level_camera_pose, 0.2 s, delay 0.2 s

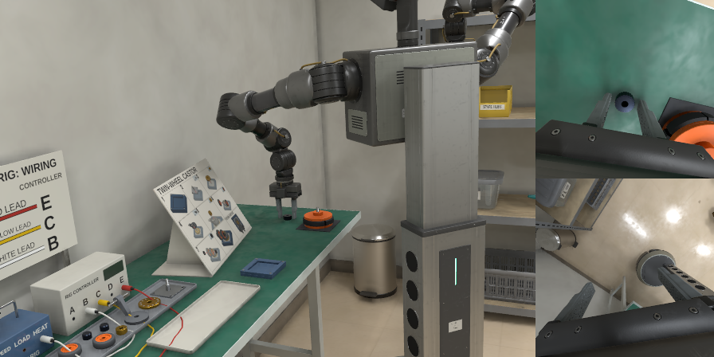R 723 187 2166, 0 100 0, 46 0 -89, 110. L 26 613 1949, 1 100 0, 91 -1 -41, 46. Base. Camera 631, -2 23 97, 100 8 0
R681547792500600500546500411110 L506653737501600500591499459046 B500500500

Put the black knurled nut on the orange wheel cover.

L507654737501600500591500459006
